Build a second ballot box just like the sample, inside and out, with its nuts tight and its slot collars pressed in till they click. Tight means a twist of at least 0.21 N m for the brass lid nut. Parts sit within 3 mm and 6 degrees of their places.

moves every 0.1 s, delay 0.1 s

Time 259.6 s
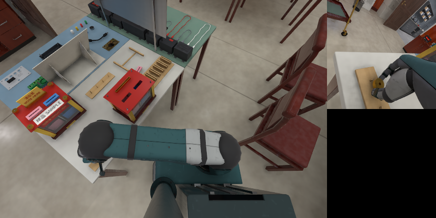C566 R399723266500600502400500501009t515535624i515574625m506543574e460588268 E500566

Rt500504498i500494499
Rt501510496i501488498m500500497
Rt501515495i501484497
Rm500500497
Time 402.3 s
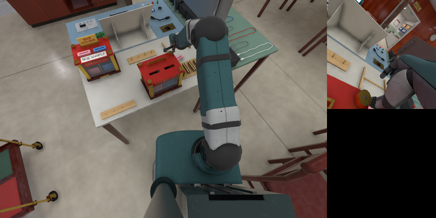C566 R513675442499597524482476595035t510513624i515582625m507544575e531570339 E500566

R487500493500500502500t503496500
R485500500500500502500t504499500
R487500506499500502500t505502501
R490500511t505505501
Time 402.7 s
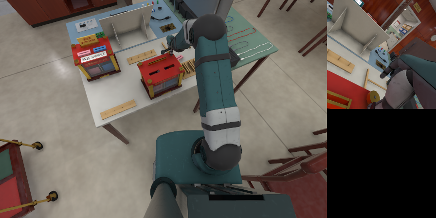C566 R507675440496597524482476595045t511504624i515582625m507544575e529570339 E500566

R496500513500500500500t504507501
R503500514t501509500
R509500512501500499500t499510500
R515500508501500498500t496509500
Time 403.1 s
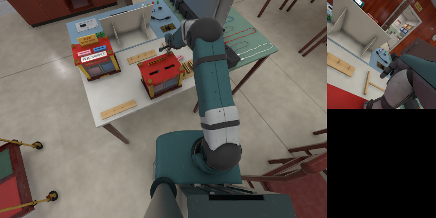C566 R506675445496597523483476596041t522508624i515582625m507544575e529573341 E500566

R518501502501500498500t491506500
R516502494500500498500t490499500
R510502489t491495500
R504501486t495492500
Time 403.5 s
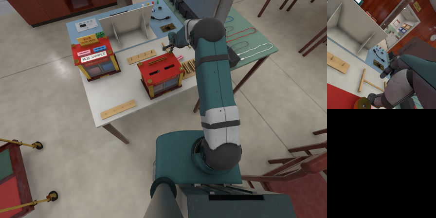C566 R512675444499597524483476596030t515519624i515582625m507544575e531572340 E500566

R496500486t498493500
R490500487500499501500t501494500
R486500492500499502500t503496500
R483500499500500503500t506497500
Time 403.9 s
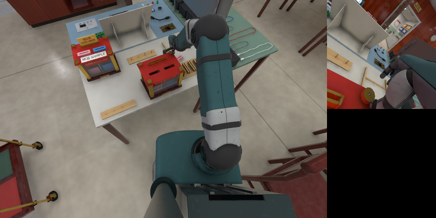C566 R510676439498597524482476595038t508510624i515582625m507544575e530569338 E500566

R485500506t508500501
R489499513500500501500t508504501
R496500515t504506501
R503500515t500507500
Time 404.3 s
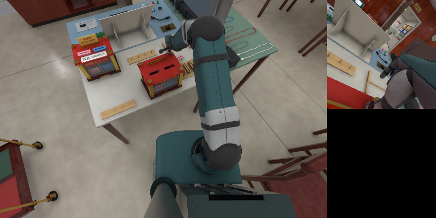C566 R505675442495597524482476595042t517506624i515582625m507544575e528572340 E500566

R510500512500501498500t498505500
R516500508t496505500
R519500501501500498500t494502500
R517501494501500498500t492498500
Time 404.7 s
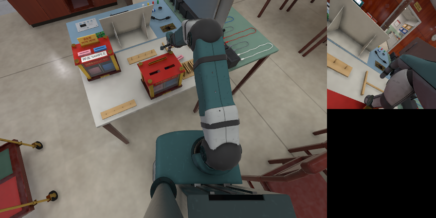C566 R510675447498597524483476596031t521517624i515582625m507544575e531573341 E500566

R511502487500500498500t493494500
R503501484t496493500
R496500484500499500500t498494500
R491499486500499501500t501496500
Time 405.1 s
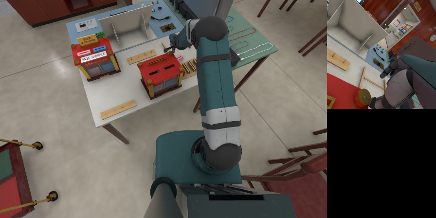C566 R513675441499597525482476595036t512513624i515582625m507544575e531569339 E500566

R491499488500500502500
R494499492t503500500
R498499496t503501500
R500499499499500500500t502502500
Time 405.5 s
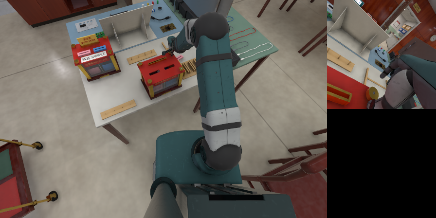C566 R510675437497597525482475595039t514510624i515582625m507544575e530567337 E500566

hold
hold
R500495499
R500488499
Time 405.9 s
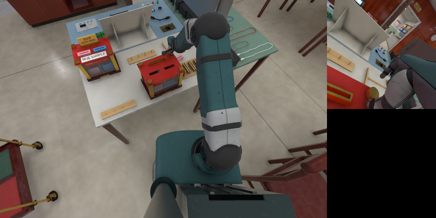C566 R510675437497597524482476595037t515511624i515582625m507544575e530567337 E500566

R500482500
R500479500
R500481500
R500487500
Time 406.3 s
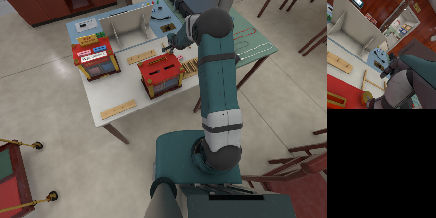C566 R510667436497597524482476595037t515511624i515582625m507544575e531562334 E500566

hold
R500498500
hold
R500500500
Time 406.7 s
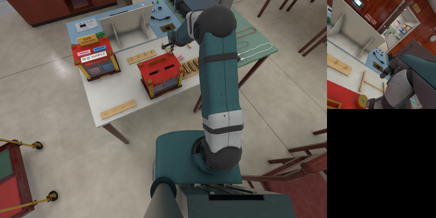C566 R510664436497597524482476595037t515511624i515582625m507544575e531561333 E500566

hold
B507500505
B518500516
B531501528
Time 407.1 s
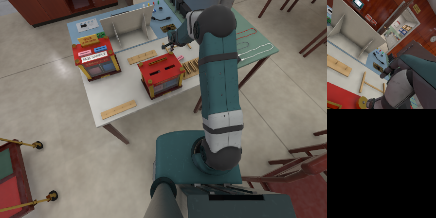C566 R510664437497597524482476595037t515511624i515582625m507544575e531561334 E500566

R499502503 B543501538
R499501501 B552502545
R499501501 B558503552
B562503555
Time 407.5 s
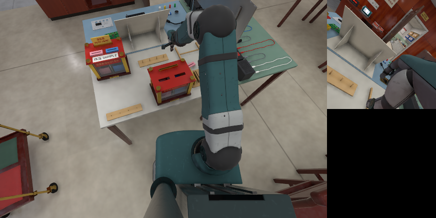C566 R509664436497597524482476595037t515511624i515582625m507544575e530561333 E500566

B563503554
R500500500 B561503554
B555503549
B548502542
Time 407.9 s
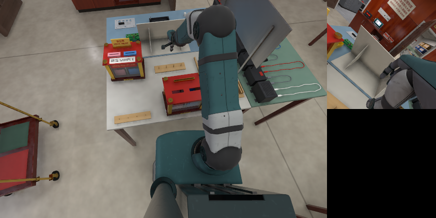C566 R509665436497597524482476595037t515511624i515582625m507544575e531561333 E500566

B538502532
R501499499 B527501523
B514501511
R502499498
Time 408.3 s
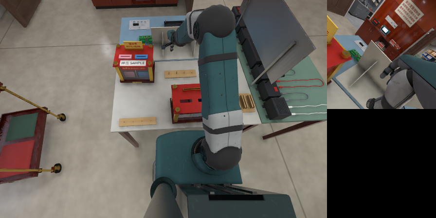C566 R510665436497597523482476596037t515511624i515582625m507544575e531561332 E500566

hold
hold
R499500501
hold
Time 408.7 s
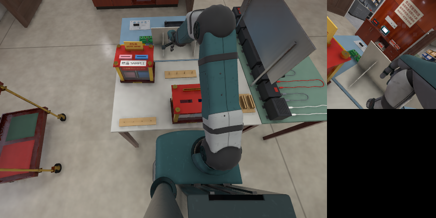C566 R510665436497597524482476595037t515511624i515582625m507544575e531561333 E500566

hold
hold
hold
R500501500t500501500i500499500 B500500500
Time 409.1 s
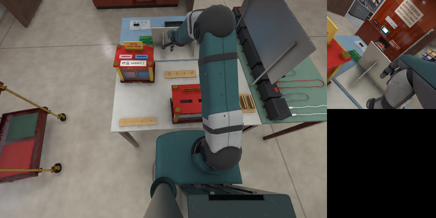C566 R510664436497597524482476595037t515511624i515582625m507544575e531561333 E500566

R500505498497503503500t500503500i500497500
R500511496493507507500t500508500i500492500m500500498
R500519494489512511500t500503500i500497500m500500499
R500525491485517515500t500508499i500492499m500500498
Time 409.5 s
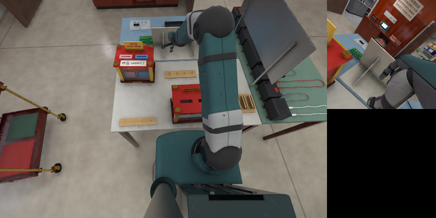C566 R509669434490598515494485599029t515516624i515577625m507544573e531563335 E500566

R501526489483521516500t500498500i500502500m500500501
R501526488482522515500
R502526488482523514500
R502525489482525513500
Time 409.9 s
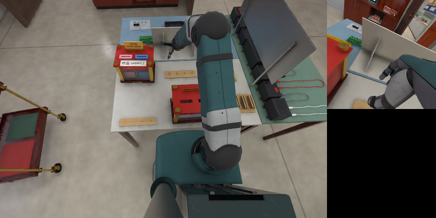C566 R509681429469595496528514595031t515515624i515578625m507544574e531569338 E500566

R503524489483525511500
R504523488483526510500
R505521488483527508500
R506521488484527507500
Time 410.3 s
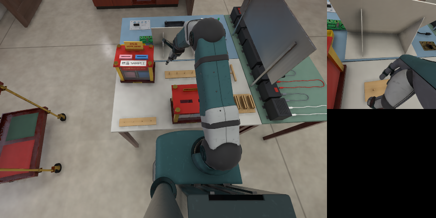C566 R509691423451586488557542570031t515515624i515579625m507544574e531575342 E500566

R507520488484528505500
R508519487484529504500
R508519487484529502500
R508518487484528501500
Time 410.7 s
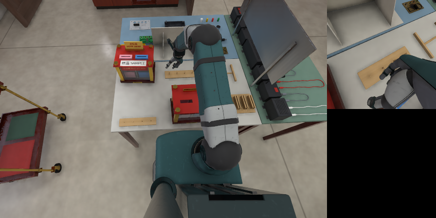C566 R512699418441580492576559528031t515515624i515579625m507544574e531582345 E500566

R509516487485528499500
R509515486485529497500
R510515485485529496500
R510514484485529494500
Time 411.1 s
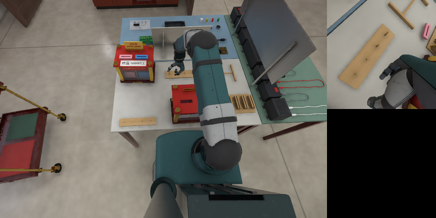C566 R516706412442581500580557479031t515515624i515579625m507544574e532590347 E500566

R510512484485528492500
R510510483485528491500
R510509483486527489500
R511508483486527488500
